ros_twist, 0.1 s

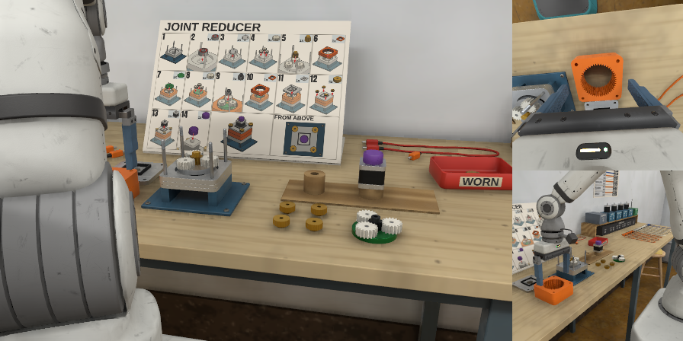R 450 201 76, 0 0 -100, 0 100 0, 110. Base. Camera -222 -220 334, 91 21 -35, 22 -97 -1

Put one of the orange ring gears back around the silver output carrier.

twist: {linear: {x: -0.001, y: 0.000, z: -0.065}, angular: {x: 0.00, y: 0.00, z: 0.00}}
gripper: {position: 0.110}
cmd_vel: {linear: {x: 0.000, y: 0.000}, angular: {z: 0.00}}
